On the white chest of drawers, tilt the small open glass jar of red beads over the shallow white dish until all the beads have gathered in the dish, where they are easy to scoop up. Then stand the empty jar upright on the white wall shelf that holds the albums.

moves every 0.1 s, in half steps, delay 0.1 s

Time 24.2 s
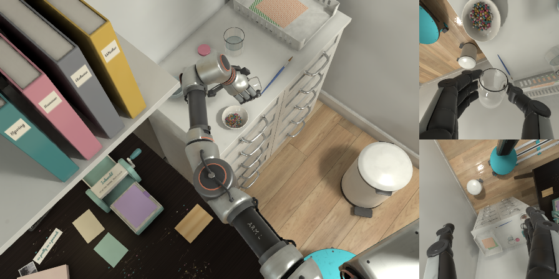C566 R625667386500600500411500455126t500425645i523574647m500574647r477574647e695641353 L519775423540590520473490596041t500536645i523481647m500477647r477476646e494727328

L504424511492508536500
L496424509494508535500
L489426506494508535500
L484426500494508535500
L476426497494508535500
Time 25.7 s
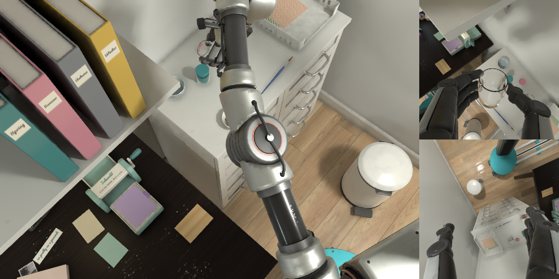C566 R625668386500600500411500455126t500425645i523574647m500574647r477574647e695641353 L486718415444583503496493600041t500536645i523481647m500477647r477476646e513683331

L430458472493500538500
L431460474494500535500
L431464474494498535500
L427466471495500537500
L422468470494500535500e477474470
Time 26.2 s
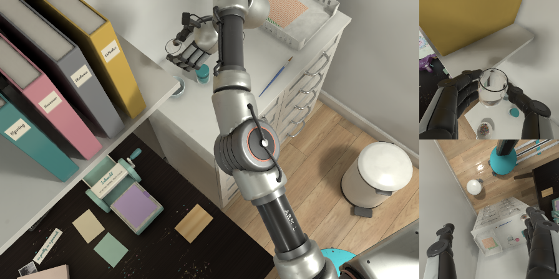C566 R625668386500600500411500455126t500425645i523574647m500574647r477574647e695641353 L465707407419558499497498600041t500536645i523481647m500477647r477476646e506677324

L417474468495500532500
L417482468497500527500
L434502475498500517500
L455516484
L478520494
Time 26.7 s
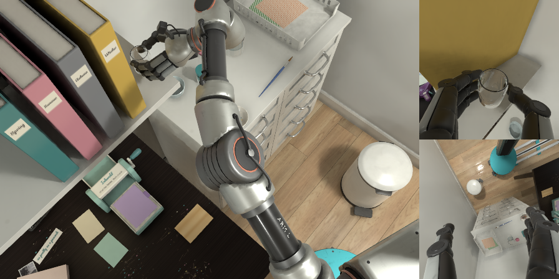C566 R625667386500600500411500455126t500425645i523574647m500574647r477574647e695641353 L445705399409541498497500600041t500536645i523481647m500477647r477476646e499674318

L495514498
L501506502
L503502501
hold
hold
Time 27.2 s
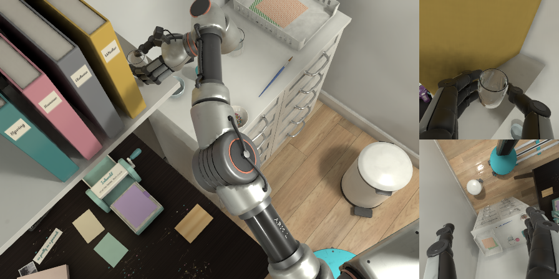C566 R625667386500600500411500455126t500425645i523574647m500574647r477574647e695641353 L445707399409541498497500600041t500536645i523481647m500477647r477476646e498675318

hold
L499504503
L500508504
L503508505
L501508506
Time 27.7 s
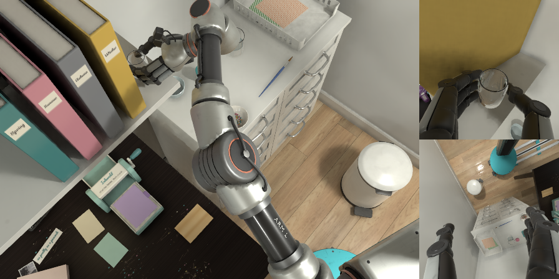C566 R625667386500600500411500455126t500425645i523574647m500574647r477574647e695641353 L445708400409541498497500600041t500536645i523481647m500477647r477476646e498676319

L500510504
L501510502
L501510502
L500510500
L500500500
